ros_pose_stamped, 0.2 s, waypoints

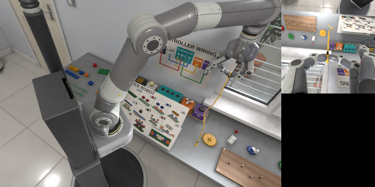R 592 -176 509, 4 -2 -100, -45 89 -4, 3, tips 0 -16 159, 30 94 177, 0 11 161, -30 94 177. Base. Camera -70 -451 992, 39 56 -73, 85 -52 5
pose: {position: {x: 0.5919, y: -0.1757, z: 0.5088}, orientation: {x: -0.234, y: 0.972, z: -0.014, w: 0.019}}
gripper: {position: 0.0033}
thumb: {thumb_x: 0.0000, thumb_y: -0.0159, thumb_z: 0.1587}
index: {index_x: 0.0303, index_y: 0.0936, index_z: 0.1766}
middle: {middle_x: 0.0000, middle_y: 0.0107, middle_z: 0.1605}
ring: {ring_x: -0.0303, ring_y: 0.0936, ring_z: 0.1769}
base: {forward: 0.0000, left: 0.0000, turn_left: 0.000}

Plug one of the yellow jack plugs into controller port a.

pose: {position: {x: 0.5859, y: -0.1029, z: 0.4164}, orientation: {x: -0.231, y: 0.973, z: 0.008, w: 0.001}}
gripper: {position: 0.0000}
thumb: {thumb_x: 0.0000, thumb_y: 0.0001, thumb_z: 0.1483}
index: {index_x: 0.0303, index_y: 0.0941, index_z: 0.1766}
middle: {middle_x: 0.0000, middle_y: -0.0134, middle_z: 0.1436}
ring: {ring_x: -0.0303, ring_y: 0.0946, ring_z: 0.1759}
base: {forward: -0.0001, left: 0.0000, turn_left: 0.000}
